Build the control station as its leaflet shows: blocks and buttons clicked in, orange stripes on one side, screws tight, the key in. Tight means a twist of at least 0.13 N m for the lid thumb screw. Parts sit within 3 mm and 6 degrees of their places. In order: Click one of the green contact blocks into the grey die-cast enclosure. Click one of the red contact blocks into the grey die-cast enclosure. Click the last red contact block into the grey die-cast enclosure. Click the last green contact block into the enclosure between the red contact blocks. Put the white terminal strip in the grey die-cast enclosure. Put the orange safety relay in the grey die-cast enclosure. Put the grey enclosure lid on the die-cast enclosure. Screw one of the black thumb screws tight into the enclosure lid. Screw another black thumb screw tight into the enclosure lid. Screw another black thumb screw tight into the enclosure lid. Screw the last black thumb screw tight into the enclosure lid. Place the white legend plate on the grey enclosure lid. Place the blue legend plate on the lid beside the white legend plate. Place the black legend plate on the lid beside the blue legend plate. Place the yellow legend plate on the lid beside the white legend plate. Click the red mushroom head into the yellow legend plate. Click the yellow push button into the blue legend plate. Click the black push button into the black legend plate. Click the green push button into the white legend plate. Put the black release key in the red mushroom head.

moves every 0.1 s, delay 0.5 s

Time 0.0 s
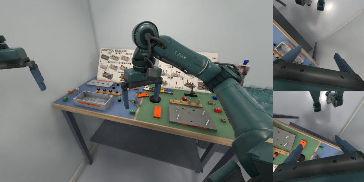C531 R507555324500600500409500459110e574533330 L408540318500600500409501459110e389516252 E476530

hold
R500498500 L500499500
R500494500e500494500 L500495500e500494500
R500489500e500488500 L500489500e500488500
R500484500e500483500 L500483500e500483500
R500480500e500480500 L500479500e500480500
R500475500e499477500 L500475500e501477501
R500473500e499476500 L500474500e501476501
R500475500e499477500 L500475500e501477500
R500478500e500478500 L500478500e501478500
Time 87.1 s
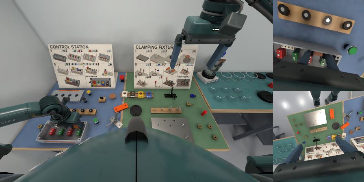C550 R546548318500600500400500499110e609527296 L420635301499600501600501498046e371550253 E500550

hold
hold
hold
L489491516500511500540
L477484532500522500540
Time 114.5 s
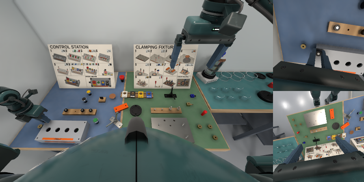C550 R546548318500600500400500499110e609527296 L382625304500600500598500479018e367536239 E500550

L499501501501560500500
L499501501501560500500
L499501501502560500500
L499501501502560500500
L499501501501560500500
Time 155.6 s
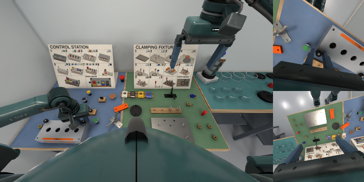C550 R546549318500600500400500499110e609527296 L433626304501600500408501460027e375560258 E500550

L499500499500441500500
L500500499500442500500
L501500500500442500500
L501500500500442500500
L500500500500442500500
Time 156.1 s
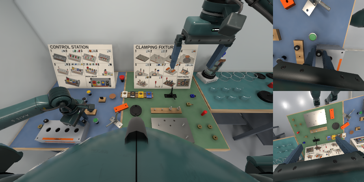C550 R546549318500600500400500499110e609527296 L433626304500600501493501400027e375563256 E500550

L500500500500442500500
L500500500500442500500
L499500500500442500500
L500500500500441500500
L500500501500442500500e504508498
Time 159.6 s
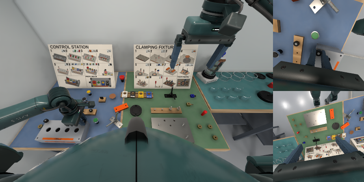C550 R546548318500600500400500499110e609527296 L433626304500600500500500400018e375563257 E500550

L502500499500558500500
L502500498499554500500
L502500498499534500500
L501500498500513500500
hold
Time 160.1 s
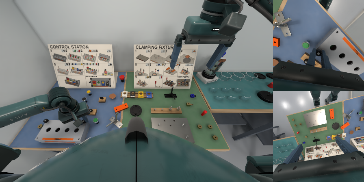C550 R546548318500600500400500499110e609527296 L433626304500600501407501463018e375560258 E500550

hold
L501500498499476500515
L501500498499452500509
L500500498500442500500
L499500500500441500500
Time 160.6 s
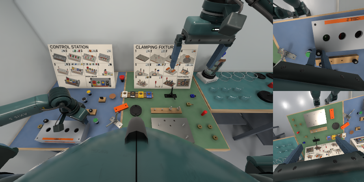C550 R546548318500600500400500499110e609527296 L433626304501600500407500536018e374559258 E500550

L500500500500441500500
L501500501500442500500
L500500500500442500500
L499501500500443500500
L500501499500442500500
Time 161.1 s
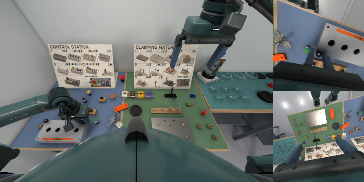C550 R546548318500600500400500499110e609527296 L433626304501600500402501481027e375560258 E500550

L500501499500441500500
L500500500500442500500e500502498
L500499500500442500500
L500499500500442500500
L500500500500442500500
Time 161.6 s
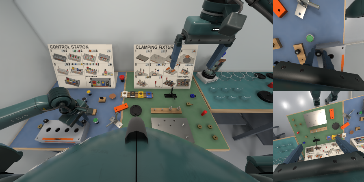C550 R546548318500600500400500499110e609527296 L433626304500600500472501404027e375563256 E500550

L500500501500442500500
L500501500500442500500
L500501500500442500500
L500500501500442500500
L500499501500442500500
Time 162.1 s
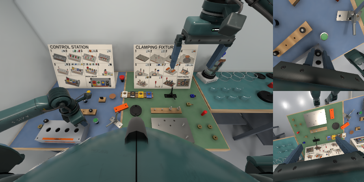C550 R546549318500600500400500499110e609527296 L433626303500600500572500431027e376565255 E500550

L500500500499442500500
L500500500500442500500
L500500500500442501500
L501500500500442500500
L500500500500446500500
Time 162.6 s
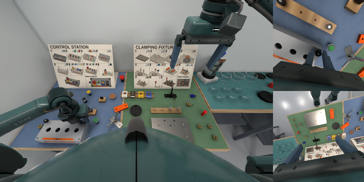C550 R546549318500600500400500499110e609527296 L433626303500600500595500531027e377569253 E500550

L500500500500466500500
hold
hold
hold
L500501500500524500473
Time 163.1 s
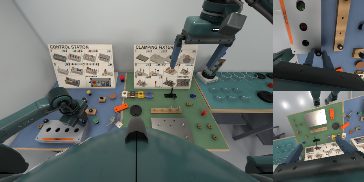C550 R546549318500600500400500499110e609527296 L434626304500600500516500599027e380575251 E500550

L500501500500548500500
L500500500500558500500
L500499500500558500500
L500499500500559500500
L500499500500558500500
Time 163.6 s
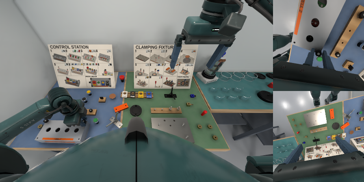C550 R546549318500600500400500499110e609527296 L433626304500600500486500599027e381577250 E500550

L500499500500558500500
L500499501500558500500
L500499501500557500500
L501499501500558500500
L501499501500559500500
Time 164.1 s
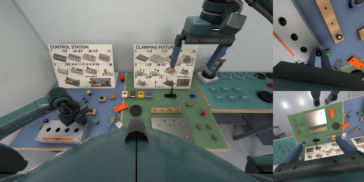C550 R546549318500600500400500499110e609527296 L433627303500600500576500565018e378571252 E500550

L501499500500558500500
L501498500500559500500
L501498500500558500500
L501498500500558499500
L501498500500559499500
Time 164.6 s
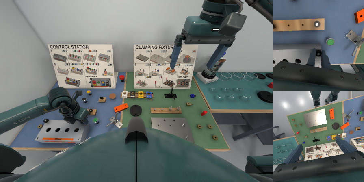C550 R546549318500600500400500499110e609527296 L433627303500600500593500463018e376566255 E500550

L501498500500559500500
L501498500500558500500
L501499499500558500500
L501499499500558499500
L501499499500559499500
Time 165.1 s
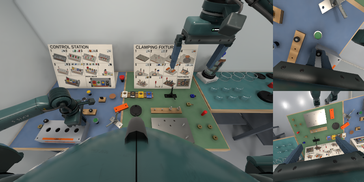C550 R546549318500600500400500499110e609527296 L433627303500600500511500401018e375563256 E500550

L501499499500558500500
L501499499500558500500
L500498499500555500500
L500498499500534500500
L500498500500512500500
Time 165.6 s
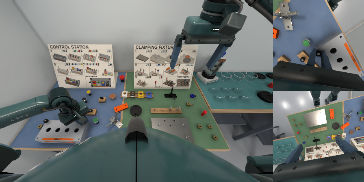C550 R546549318500600500400500499110e609527296 L433627304500600500417500445018e375561257 E500550

hold
hold
hold
hold
L500497500
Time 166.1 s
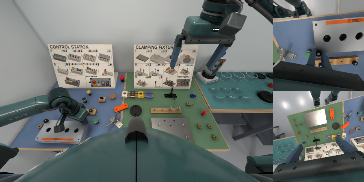C550 R546549318500600500400500499110e609527296 L433627304501600500406501535018e374559258 E500550

L500496500
hold
L500497500
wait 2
L500498500500476500514
L500498500500452500509
L500498500500443500500
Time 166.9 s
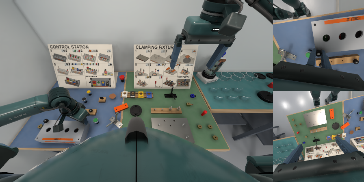C550 R546549318500600500400500499110e609527296 L433626304501600500407501536018e374559258 E500550

L500500500499442500500
L500501499499441500500
L501500500500442500500
L501500500500442500500
L500501500500441500500
L499501500500442500500
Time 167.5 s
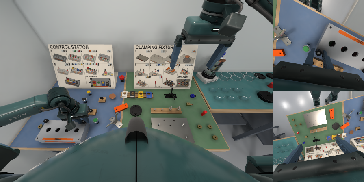C550 R546549318500600500400500499110e609527296 L433626304501600501404501470027e374559258 E500550

L499500500500443500500
L500500500499441500500e500502499
L500500499499442500500
L500499500500442500500
L500500500500442500500
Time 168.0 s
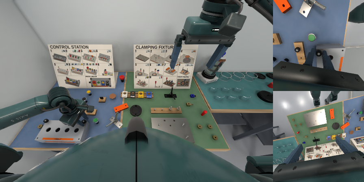C550 R546549318500600500400500499110e609527296 L433626304500600501482501402027e375563257 E500550

L500500500500441500500
L500500501500442500500
L500500501500442500500
L499500500500442501500
L500500500500442501500
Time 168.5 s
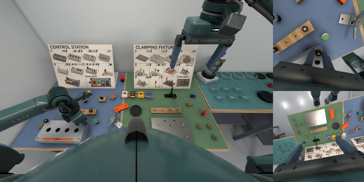C550 R546549318500600500400500499110e609527296 L433626303500600500579500438027e376565255 E500550

L501500500500442500500
L500500500500442500500
L500500499500442500500
L501501500500442500500
L500500500500445500500
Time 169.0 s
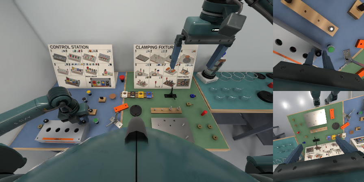C550 R546549318500600500400500499110e609527296 L433626304500600500595500532027e377568254 E500550

L500500500500466500500
L500500499500488500500
hold
hold
hold
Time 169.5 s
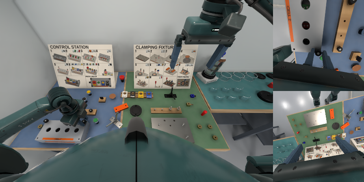C550 R546549318500600500400500499110e609527296 L434626304500600500506500600027e380574251 E500550

hold
L500501500
L500502500
hold
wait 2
L500500500500524500473
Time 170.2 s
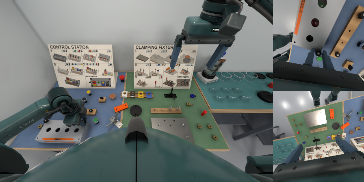C550 R546549318500600500400500499110e609527296 L433626304500600500486500599027e381576250 E500550

L500500501500549500500
L500500501500558500500
L500500501500558500500
L500500501500559500500
L500500501500559500500
L500500501500558500500
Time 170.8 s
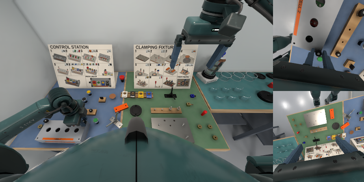C550 R546549318500600500400500499110e609527296 L434627304500600500499500600025e380575250 E500550

L500500501500558500500
L501500501500558500500
L501501501500558500500
L501501501500558500500
L501501502500559500500
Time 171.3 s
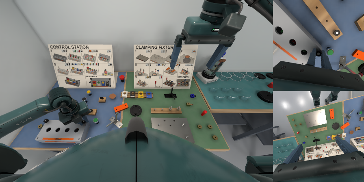C550 R546549318500600500400500499110e609527296 L433627303500600500588501547018e377570253 E500550

L501501502500558499500
L501501502500558499500
L501502502500558499500
L501502501500558499500
L501501501500559499500
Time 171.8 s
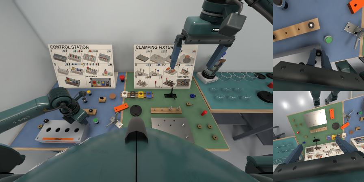C550 R546549318500600500400500499110e609527296 L433627303499600500582501443018e376565255 E500550

L501501501500559499500
L501501501500559499500
L501501500500558500500
L501501500500558500500
L500501500500558500500
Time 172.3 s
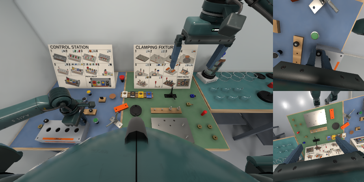C550 R546549318500600500400500499110e609527296 L432627304500600500488500401018e375562257 E500550

L500501500500558500500
L500501500500555500500
L500501500500534500500
L500501500500513500500
hold
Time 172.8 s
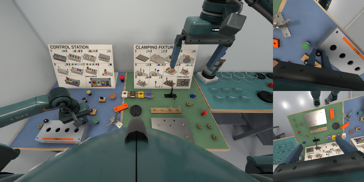C550 R546549318500600500400500499110e609527296 L433627304500600500406500465018e375560258 E500550

hold
L500501500500475500515
L500500501500451499509
L500500501500441499500
L500500500500441500500
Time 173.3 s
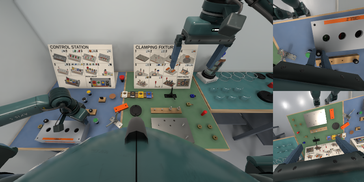C550 R546549318500600500400500499110e609527296 L433627304500600500407500537018e374559259 E500550

L500500499500442500500
L500500499500442500500
L500500500500441500500
L500500501500441500500
L500500500500441500500
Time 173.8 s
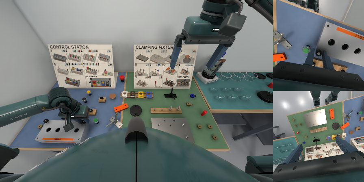C550 R546549318500600500400500499110e609527296 L433627304501600500402501481027e375560258 E500550

L500500500500442500500e501502500
L501500500500442500500
L500501500500441500500
L500501499500442500500
L500500499500442500500
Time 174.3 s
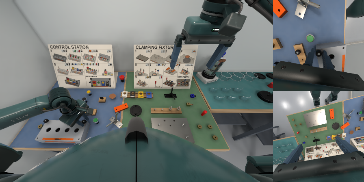C550 R546549318500600500400500499110e609527296 L433627304500600501471501404027e375562257 E500550

L500500500500441500500
L500500500500441500500
L500500500500442500500
L500501499500442500500
L500501500500441500500
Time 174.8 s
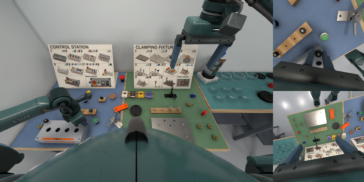C550 R546549318500600500400500499110e609527296 L433627303500600500572501430027e376565256 E500550

L500500500500441500500
L500500500500442500500
L500500500500442500500
L500500500500442500500
L500500500500446500500
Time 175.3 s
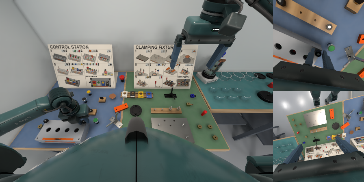C550 R546549318500600500400500499110e609527296 L433627303500600500595500531027e377569253 E500550

L500500500500465500500
hold
hold
hold
L500500500500524500473
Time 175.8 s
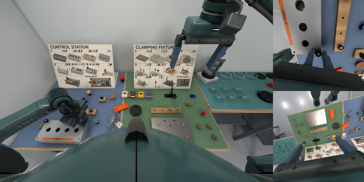C550 R546549318500600500400500499110e609527296 L433627304500600500516500599027e379574251 E500550

L500499500500548500500
L500499501500558500500
L500500500500559500500
L500500500500558500500
L500500500500558500500
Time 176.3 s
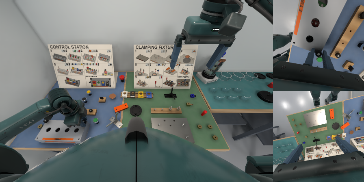C550 R546549318500600500400500499110e609527296 L433627304500600500485500599027e380576250 E500550

L500500500500558500500
L501500501500558500500
L501500501500559500500
L501500501500559500500
L501500501501559500500
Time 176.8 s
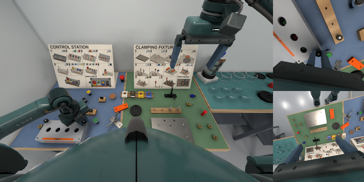C550 R546549318500600500400500499110e609527296 L433627303500600500576500565018e378570253 E500550

L501500501501559500500
L501500501500558500500
L501499501500558500500
L502500501500559500500
L502500501500559500500
